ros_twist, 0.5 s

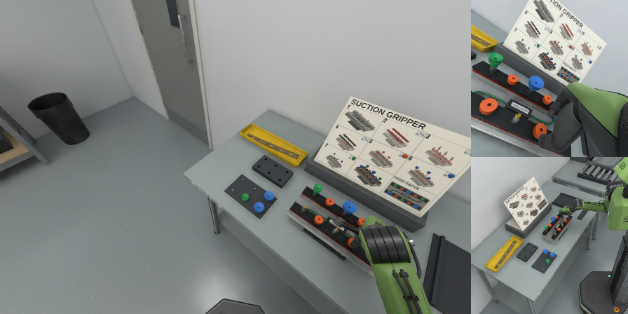R 394 -317 1000, 0 -3 -100, 77 -64 2, 23, tips 15 21 124, 15 73 125, 6 44 74, -10 40 66. Base. Camera 128 13 1598, 66 11 -74, 17 -99 0

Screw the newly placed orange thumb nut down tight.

twist: {linear: {x: 0.000, y: 0.001, z: -0.020}, angular: {x: -0.26, y: -0.05, z: 0.61}}
gripper: {position: 0.022}
thumb: {thumb_x: 0.000, thumb_y: 0.000, thumb_z: 0.000}
index: {index_x: 0.000, index_y: 0.000, index_z: 0.000}
middle: {middle_x: 0.000, middle_y: 0.000, middle_z: 0.000}
ring: {ring_x: 0.000, ring_y: 0.000, ring_z: 0.000}
cmd_vel: {linear: {x: 0.000, y: 0.000}, angular: {z: 0.000}}
